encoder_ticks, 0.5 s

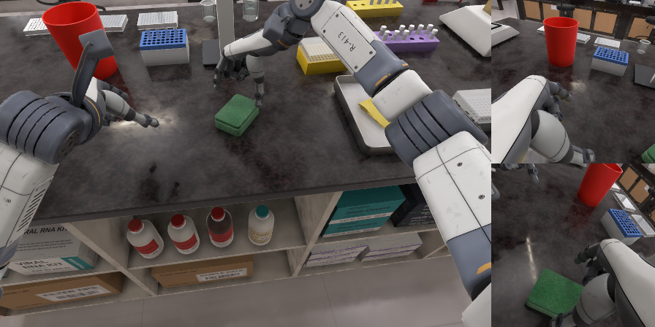R joints 74 21 -52 55 -95 75 157, 574 -52 77, -14 16 -98, 61 79 4, 59, tips 15 -3 124, 15 97 125, 6 44 74, -10 40 66, -21 40 60. L joints 34 34 -25 126 18 -90 90, 513 139 109, 45 -47 -76, -77 -63 -7, 53, tips 15 0 124, 15 -93 126, 6 -43 74, -10 -41 66, -21 -39 60. Torso joints 518. Camera 114 -10 441, 60 -8 -80, -13 -99 0
2889,2284,1456,2677,970,2898,3833,59,15,-3,124,15,97,125,6,44,74,-10,40,66,-21,40,60,2434,2435,1759,3476,2251,1029,3070,53,15,0,124,15,-93,126,6,-43,74,-10,-41,66,-21,-39,60,518

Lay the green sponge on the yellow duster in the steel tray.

2841,2273,1449,2650,972,2858,3773,44,15,9,124,15,85,125,6,44,74,-10,40,66,-21,40,59,2434,2434,1759,3476,2250,1029,3071,53,15,0,124,15,-94,125,6,-44,74,-10,-41,67,-21,-39,59,518
